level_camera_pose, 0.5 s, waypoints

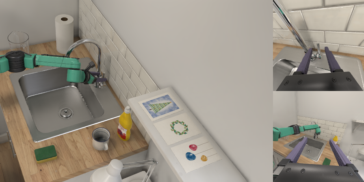R -474 982 813, 64 7 77, 77 -4 -64, 80. L -36 1215 1321, 57 52 63, 71 6 -70, 44. Camera 2261, 9 70 71, 99 -13 0
R382745453564507577577496436080 L491804580557552563571506430044

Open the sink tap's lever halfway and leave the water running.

R382746453 L495804584557552563571506430044
